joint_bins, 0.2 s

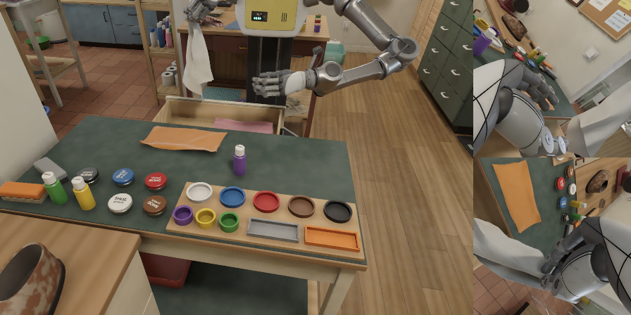R joints 122 54 -100 97 -89 102 -146, 544 -212 1135, -29 -71 -64, 91 0 -42, 0, tips 18 45 133, 24 61 135, 6 61 135, -11 57 131. L joints 40 52 -64 111 2 7 141, 551 0 946, -30 -95 -11, -95 30 0, 47, tips 13 -19 134, 25 -83 135, 6 -83 136, -11 -83 132. Torso joints 651. Base. Camera 1506 62 1376, -77 -11 -63, -15 99 0

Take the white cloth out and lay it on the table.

135 122 114 116 139 129 137 0 128 128 128 128 128 128 128 128 128 128 128 128 125 126 131 131 127 123 127 117 128 128 128 128 128 128 128 128 128 128 128 128 127 128 128 128
